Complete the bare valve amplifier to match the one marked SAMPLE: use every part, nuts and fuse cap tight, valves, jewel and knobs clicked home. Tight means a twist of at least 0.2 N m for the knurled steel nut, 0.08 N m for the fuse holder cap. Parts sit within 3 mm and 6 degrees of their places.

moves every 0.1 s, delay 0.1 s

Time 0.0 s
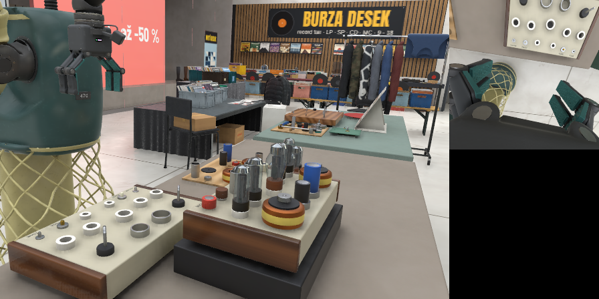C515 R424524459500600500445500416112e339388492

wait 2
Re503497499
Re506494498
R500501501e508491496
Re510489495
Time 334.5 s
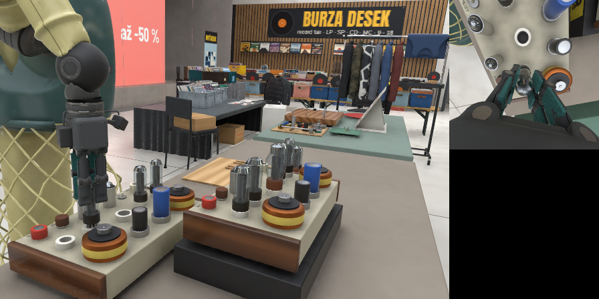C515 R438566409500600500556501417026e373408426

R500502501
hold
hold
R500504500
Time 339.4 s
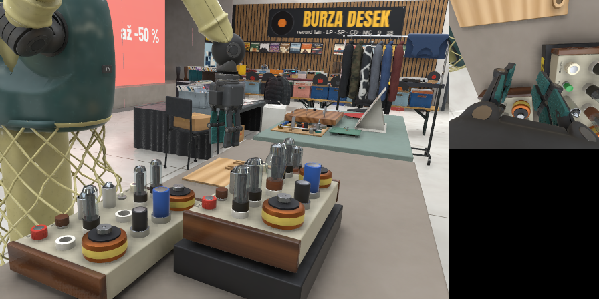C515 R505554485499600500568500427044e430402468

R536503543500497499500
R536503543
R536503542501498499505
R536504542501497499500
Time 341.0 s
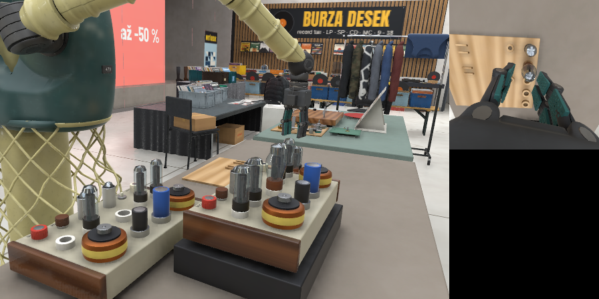C515 R567561556499600500578501437046e472439515

R516516519500499499500
R511516513
R506514507
R503510502
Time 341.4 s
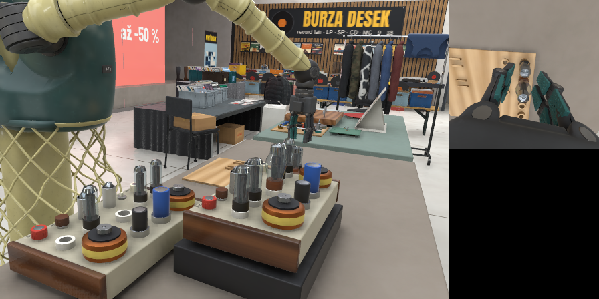C515 R574568564499600500578501438046e477450524

R501506500
hold
hold
hold
hold
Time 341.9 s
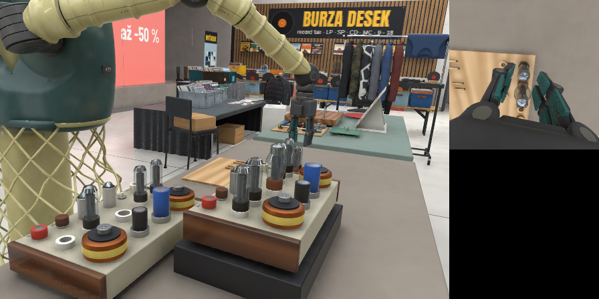C515 R574570564500600500578500438046e478453525

hold
R500500499
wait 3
R499504500
R499509500
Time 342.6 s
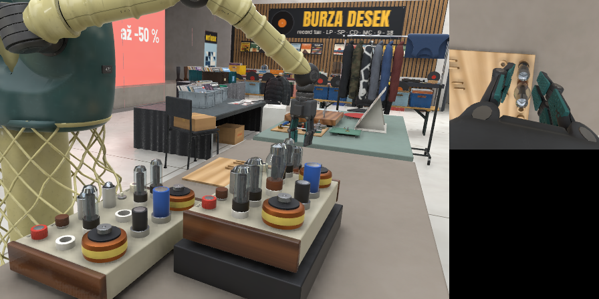C515 R574570564500600500578500438046e478453524

R499515500
R499518500
R499518500
R500515500
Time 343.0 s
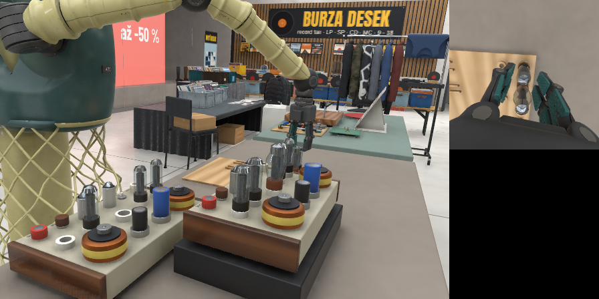C515 R574576563500600500578500438046e479456525

R500512500
R499511500
R499507500
R499505500
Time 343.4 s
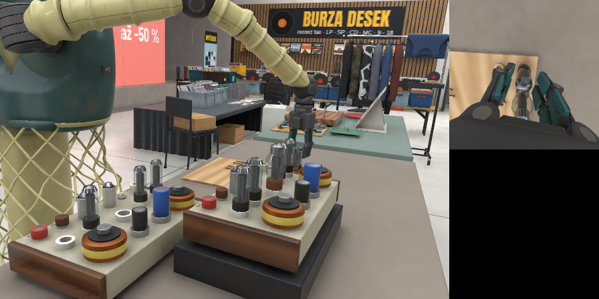C515 R574582563500600500578500438046e480460525

hold
hold
R500499500500500500460
R500500500500500500460
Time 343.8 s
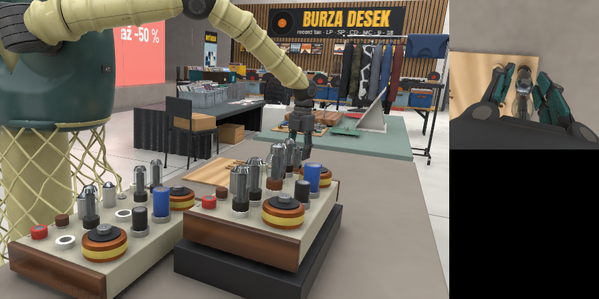C515 R574583563500600500578500438046e480461526

R500500501500500500460
hold
R500499500
hold
R500500500500500500460
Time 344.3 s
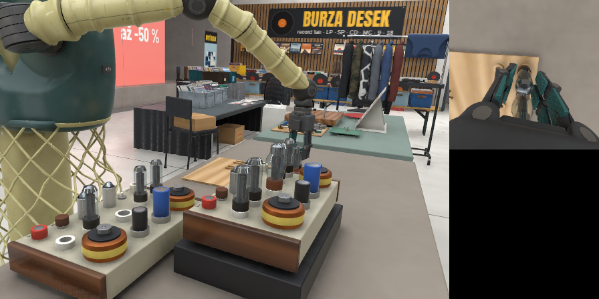C515 R574583563500600500578500438030e480461526

R500500500
hold
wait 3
R500494500
R500487500
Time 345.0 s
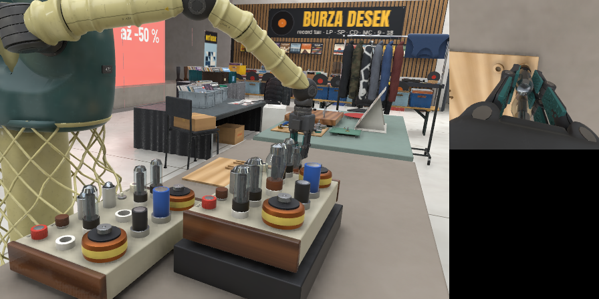C515 R574583563500600500578500438026e480461526

R500477500e497486495
R499471501
R500463500
R500457499
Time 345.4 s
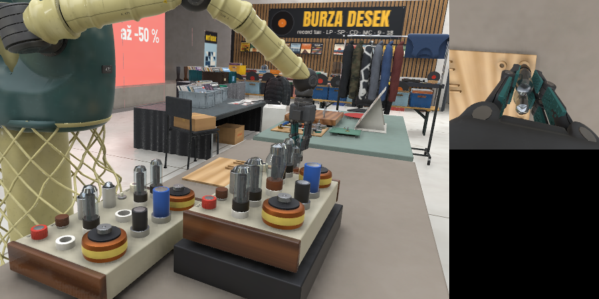C515 R574573563500600500578500438026e478455524

R495452495
R489453488
R481460476
R473472467e481462468
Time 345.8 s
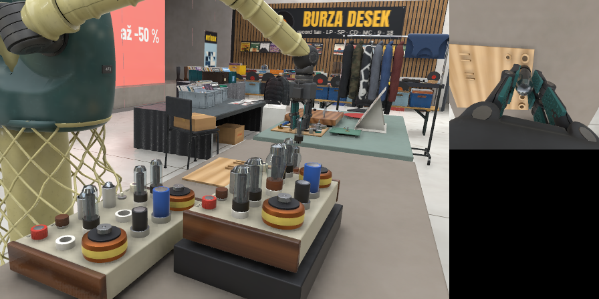C515 R571553560501600500578499438026e474440521

R468483461e480466463
R466492458
R466496457
R465498458500501501500
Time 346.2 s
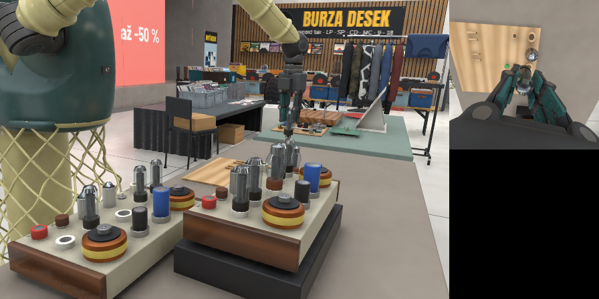C515 R557547543501600500578500438026e464424507

R465498457
R466497457
R466497458
R465498459e477483468
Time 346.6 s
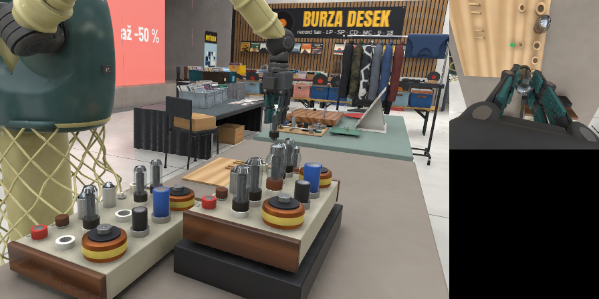C515 R542546525501600500578500437026e455414494

R465498458e476485468
R466497458500501501500e475486470
R466497458e474487471
R467497459e473487472
